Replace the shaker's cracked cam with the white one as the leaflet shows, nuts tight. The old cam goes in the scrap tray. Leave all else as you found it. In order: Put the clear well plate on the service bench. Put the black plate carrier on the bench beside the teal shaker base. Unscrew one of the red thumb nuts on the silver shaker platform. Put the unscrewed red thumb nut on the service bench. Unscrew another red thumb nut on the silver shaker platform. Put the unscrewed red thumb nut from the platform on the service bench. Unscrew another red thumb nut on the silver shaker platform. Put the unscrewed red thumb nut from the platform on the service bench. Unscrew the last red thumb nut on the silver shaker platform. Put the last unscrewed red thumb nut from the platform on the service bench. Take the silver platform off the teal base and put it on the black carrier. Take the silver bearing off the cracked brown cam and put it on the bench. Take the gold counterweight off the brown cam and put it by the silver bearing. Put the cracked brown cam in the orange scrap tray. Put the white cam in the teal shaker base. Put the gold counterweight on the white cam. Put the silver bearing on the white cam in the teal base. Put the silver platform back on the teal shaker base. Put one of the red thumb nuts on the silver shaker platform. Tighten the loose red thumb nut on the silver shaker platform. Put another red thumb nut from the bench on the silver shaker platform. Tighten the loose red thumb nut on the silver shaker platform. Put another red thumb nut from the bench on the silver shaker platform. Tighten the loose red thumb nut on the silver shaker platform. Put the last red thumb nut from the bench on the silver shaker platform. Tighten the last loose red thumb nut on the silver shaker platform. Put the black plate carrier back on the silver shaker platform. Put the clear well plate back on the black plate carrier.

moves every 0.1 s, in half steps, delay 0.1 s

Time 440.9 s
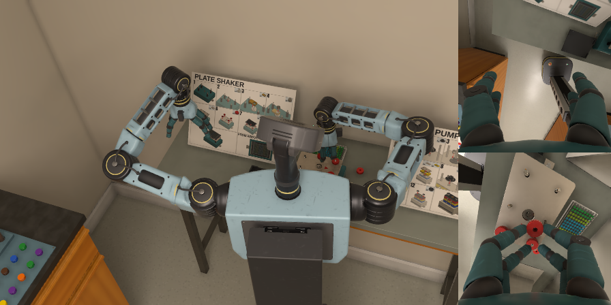C548 R538871574501600499489501599022t518482631i519520631m481513629r481487629e598809528 L426819564499600500599501489111t519566631i519434631m481434631r481566631e382800512

R438508545503426501500
R457508531503448501500
R476508518503470501500
R492506506503486501500
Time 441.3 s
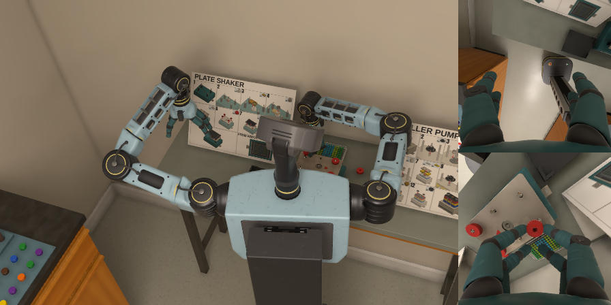C548 R525872583501600499445501583022t518482631i519520631m481513629r481487629e584811535 L425819564499600500599501489111t519566631i519434631m481434631r481566631e382800512

hold
hold
R501500497
hold
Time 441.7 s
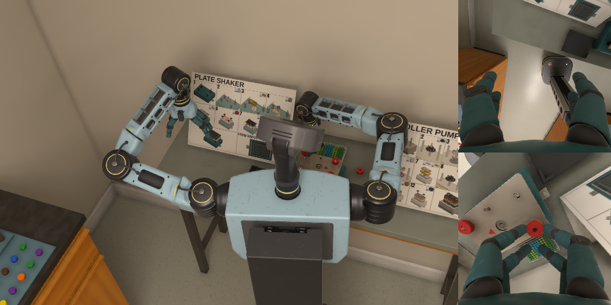C548 R525873584500600500442500581022t518482631i519520631m481513629r481487629e584811535 L426819564499600500599501489111t519566631i519434631m481434631r481566631e382800512

hold
hold
R501500497
R501504497
R501506497
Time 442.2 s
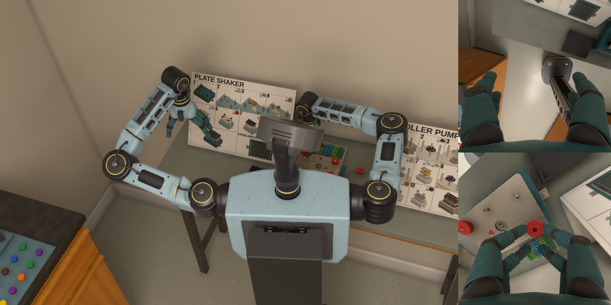C548 R525873584500600500442500581022t518482631i519520631m481513629r481487629e584811535 L426819564499600500599501489111t519566631i519434631m481434631r481566631e382800512

R501508497
R501508497
R501508497
hold
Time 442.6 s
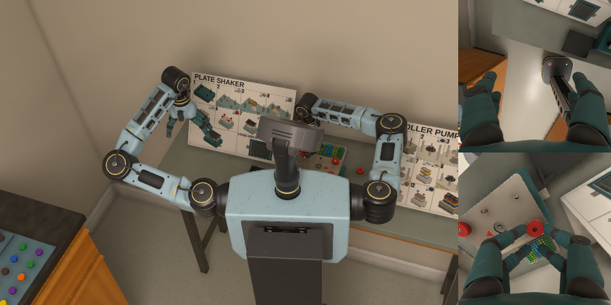C548 R524875584500600500442500581022t518482631i519519631m481513629r481487629e583812535 L426819564499600500599501489111t519566631i519434631m481434631r481566631e382800512

hold
R504500498
hold
hold
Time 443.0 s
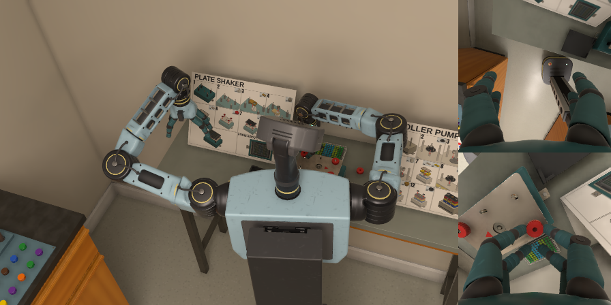C548 R525875584500600500442500581022t518482631i519519631m481513629r481487629e583812535 L426819564499600500599501489111t519566631i519434631m481434631r481566631e382800512

hold
R501502497
R501506497
R501510497
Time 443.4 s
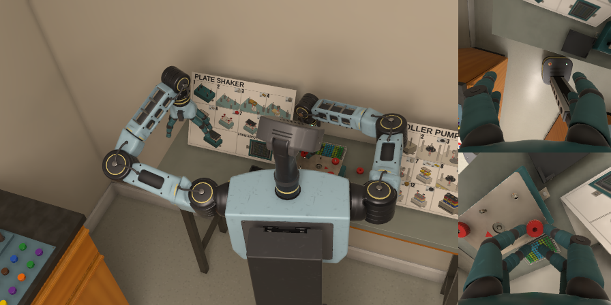C548 R525876584500600500442500581022t518482631i519519631m481513629r481487629e583813535 L426819564499600500599501489111t519566631i519434631m481434631r481566631e382800512

R501510497
hold
hold
hold
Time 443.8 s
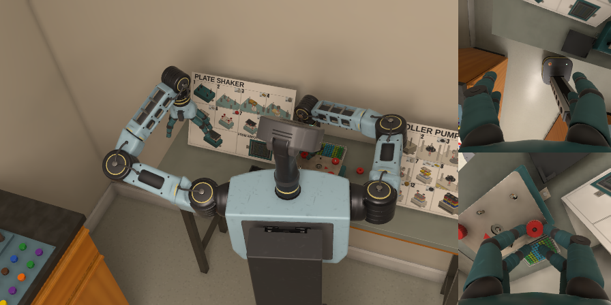C548 R525877584500600500442500581022t518481631i519519631m481513629r481487629e583813535 L426819564499600500599501489111t519566631i519434631m481434631r481566631e382800512

hold
Rt500502500i500497499
Rt501500500i500501500
Rt500498500i500502500m500502500r500498500
Rt500496500i500504500m500505500r500495500
Rt500492500i500508500m500510501r500490501
Ri500506500m500511502r500490502
R504500498t500496500r500491502
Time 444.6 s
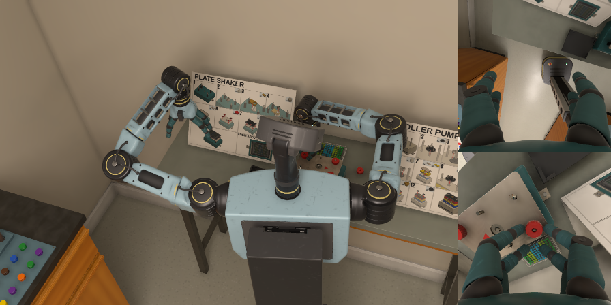C548 R524877584500600500442500581030t519477631i519523631m481517629r481483629e583813535 L426819564499600500599501489111t519566631i519434631m481434631r481566631e382800512

Rm500506501
hold
Rr500498500
hold
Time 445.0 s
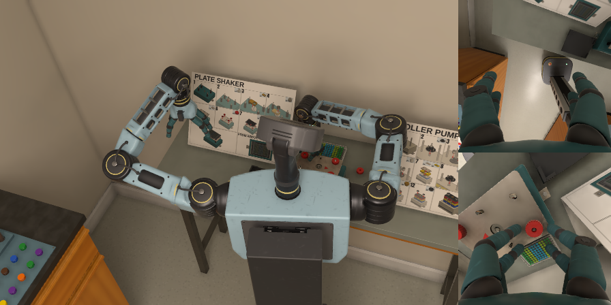C548 R525877584500600500442500581038t519473631i519527631m481526631r481474631e583813535 L426819564499600500599501489111t519566631i519434631m481434631r481566631e382800512

hold
R497498495501496502500t500502500i500497500m500498500r500503500
R494498492501492502500t500505499i500493499m500493499r500508499
R487498486500486500500t500502500i500498500m500498500r500502500
R482498482500482500500t500505499i500493499m500493499r500506499
R483498484500484500500t500502500i500498500m500498500r500502500
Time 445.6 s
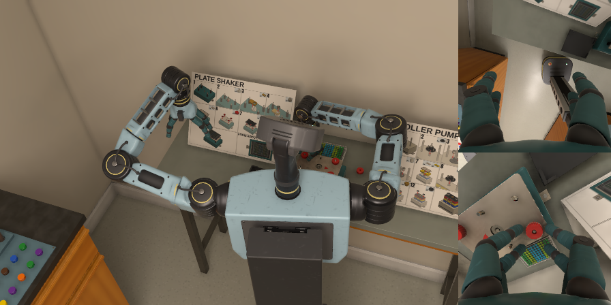C548 R523877583500600501438500578031t519476631i519523631m481523630r481478631e583813535 L426819564499600500599501489111t519566631i519434631m481434631r481566631e382800512

R489500487500486500500t500501500i500501500m500501500r500499500
R494500492m500503501
hold
hold
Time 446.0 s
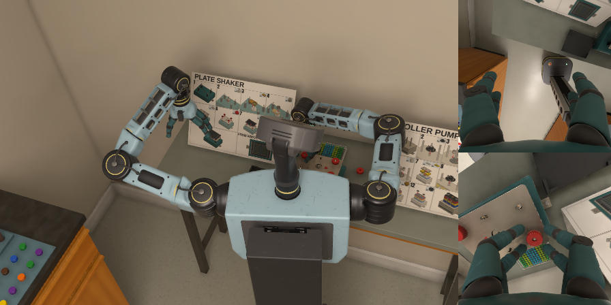C548 R521877581500600500432500573029t519477631i519522631m481522631r481478631e582813535 L426819564499600500599501489111t519566631i519434631m481434631r481566631e382800512

hold
Rt500504500i500496500m500495500r500504500
hold
Rt500504500i500496500m500495500
Rt500504500i500496500m500495500r500504500
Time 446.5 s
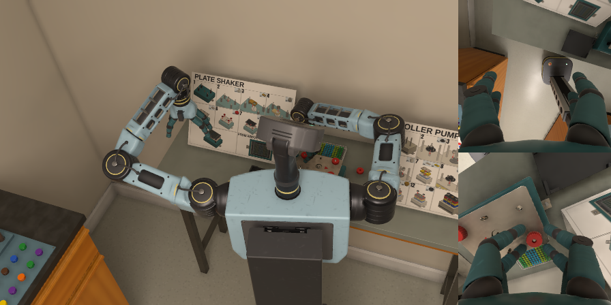C548 R521877581500600500432500573024t519481631i519520631m481520631r481480631e582813535 L426819564499600500599501489111t519566631i519434631m481434631r481566631e382800512

Rt500504500i500496500m500495500r500504500
Rt500504500i500496500m500495500r500504500
Rt500504500i500496500m500495500r500504500
Rt500504500i500496500m500495500r500504500
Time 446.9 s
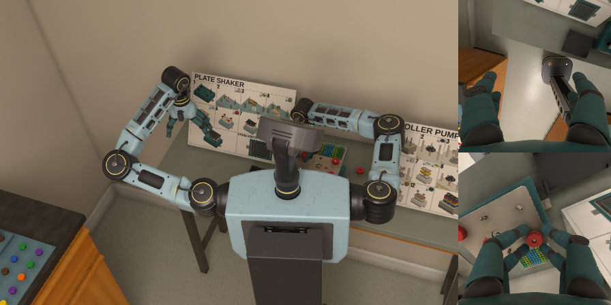C548 R521877581500600500432500573016t519485631i519516631m481515631r481484631e582813535 L426819564499600500599501489111t519566631i519434631m481434631r481566631e382800512

Rt500504500i500496500m500495500r500504500
Rt500504500i500496500m500495500r500504500
Rt500504500i500496500m500495500r500504500
Rt500504500i500496500m500495500r500504500
